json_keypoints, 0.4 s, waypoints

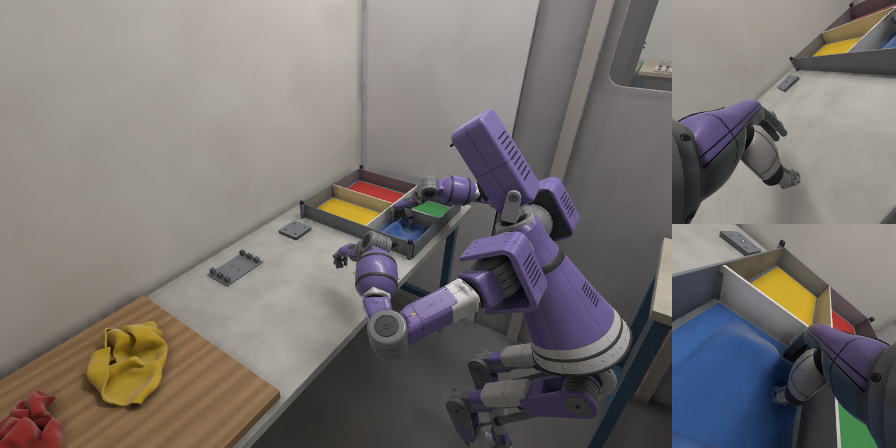R 600 -287 822, -3 0 -100, 100 -2 -3, 44, tips 15 21 124, 21 76 125, 4 85 125, -13 79 121. L 534 186 903, 15 -4 -99, -95 26 -15, 59, tips 14 -10 124, 21 -84 125, 4 -84 125, -13 -85 121. Base. Camera -105 1083 1760, 52 -67 -52, -80 -60 -2
{"right": {"points": [603.9, -286.8, 942.0, 568.0, -286.1, 823.0, 632.5, -287.4, 821.1], "thumb": [15.4, 21.1, 123.7], "index": [20.8, 76.1, 125.2], "middle": [4.2, 85.1, 125.1], "ring": [-12.7, 78.5, 121.3]}, "left": {"points": [516.5, 191.2, 1021.9, 496.5, 196.6, 897.3, 572.0, 176.0, 909.4], "thumb": [14.4, -9.8, 124.2], "index": [20.9, -83.9, 125.3], "middle": [3.6, -83.9, 125.2], "ring": [-12.7, -84.7, 121.3]}, "base": [0.0, 0.0, 0.000]}

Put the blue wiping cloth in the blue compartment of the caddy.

{"right": {"points": [603.8, -286.7, 942.2, 578.4, -286.1, 822.9, 622.0, -287.0, 821.6], "thumb": [16.1, 33.8, 121.7], "index": [20.7, 66.7, 124.4], "middle": [4.3, 75.8, 124.3], "ring": [-12.6, 71.6, 121.3]}, "left": {"points": [516.4, 191.1, 1021.9, 496.4, 196.7, 897.2, 572.1, 175.9, 909.4], "thumb": [14.6, -10.4, 124.3], "index": [20.9, -83.3, 125.3], "middle": [3.6, -83.4, 125.2], "ring": [-12.6, -84.8, 121.3]}}
